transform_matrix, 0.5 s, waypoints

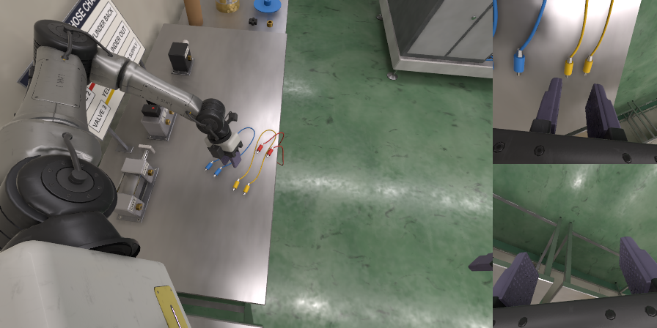R 587 -217 285, 0 0 -100, 0 -100 0, 94. L 331 364 108, 8 -38 -92, 50 -79 36, 30. Base. Head 58 64. Camera 193 53 769, 23 37 -90, 85 -53 0
right matrix: 1.000 0.000 0.000 0.587 0.000 -1.000 0.000 -0.217 0.000 0.000 -1.000 0.285; gripper: 0.094
left matrix: 0.864 0.497 0.079 0.331 0.487 -0.788 -0.376 0.364 -0.125 0.363 -0.923 0.108; gripper: 0.030
base: 0.000 0.000 0.000
head: 1.013 1.116

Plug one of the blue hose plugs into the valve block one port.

right matrix: 1.000 0.000 0.000 0.587 0.000 -1.000 0.000 -0.217 0.000 0.000 -1.000 0.286
left matrix: 0.917 0.396 -0.048 0.294 0.395 -0.918 -0.021 0.442 -0.052 0.000 -0.999 0.093
head: 1.011 1.116
